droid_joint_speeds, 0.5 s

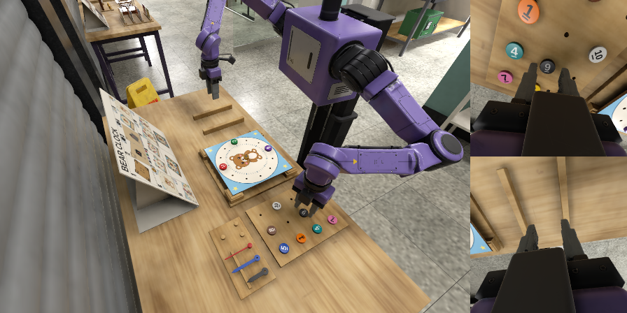R joints 130 28 48 109 99 74 -149, 459 -107 134, 0 0 -100, 17 -99 0, 40. L joints 140 121 41 123 -68 -124 82, 332 469 46, 0 0 -100, 47 -88 0, 37. Torso joints 731. Base. Camera 636 738 646, -21 -65 -73, -95 32 -2

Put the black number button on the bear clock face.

[0.00, 0.00, 0.00, 0.00, 0.00, 0.00, 0.00, 0.57, 0.02, 0.03, -0.08, -0.03, -0.10, 0.08, -0.06, 0.61, 0.000, 0.000, 0.000, 0.000]
